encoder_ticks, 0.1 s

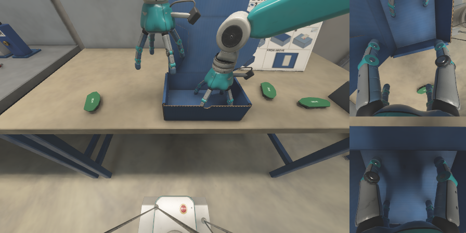R joints 71 31 -94 77 81 -62 -72, 473 -136 812, 0 0 -100, -71 71 0, 126, tips 0 -73 123, 73 0 123, 0 73 123, -73 0 123. L joints 68 14 -54 66 -118 97 -93, 511 42 947, 0 0 -100, -87 -50 0, 126, tips 0 73 123, 75 0 122, 0 -73 123, -73 0 123. Torso joints 518. Base. Head 0 50. Camera 152 1 1107, 64 0 -77, 0 -100 0
2859,2395,982,2921,2972,1337,1231,126,0,-73,123,73,0,123,0,73,123,-73,0,123,2823,2207,1436,2802,703,3153,993,126,0,73,123,75,0,122,0,-73,123,-73,0,123,518,0,0,2048,2048,2618

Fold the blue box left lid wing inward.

2848,2392,978,2911,2968,1348,1225,117,0,-70,124,64,0,126,0,67,126,-69,0,124,2825,2205,1436,2795,703,3151,990,126,0,74,123,76,0,121,0,-73,122,-73,0,123,517,0,0,2048,2048,2617
